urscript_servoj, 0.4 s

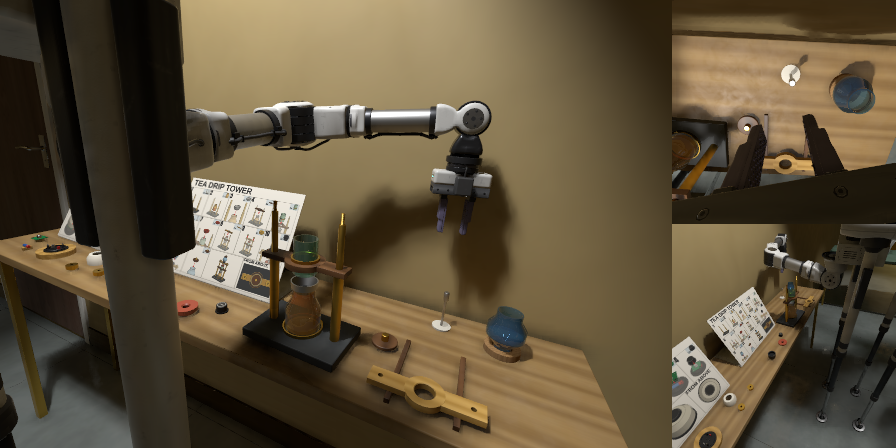R joints 6 98 87 82 82 94 83, 632 -431 252, 0 1 -100, 14 -99 -1, 37. Torso joints 656. Base. Camera -72 -369 432, 92 26 -28, 29 -96 6
servoj([0.1103, 1.7086, 1.5239, 1.4315, 1.4379, 1.6419, 1.4555])
rq_move(169)
set_torso([0.656])
set_base([0.000, 0.000, 0.0000])

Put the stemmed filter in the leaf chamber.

servoj([0.1490, 1.6081, 1.6149, 1.3821, 1.5282, 1.5384, 1.5046])
rq_move(162)
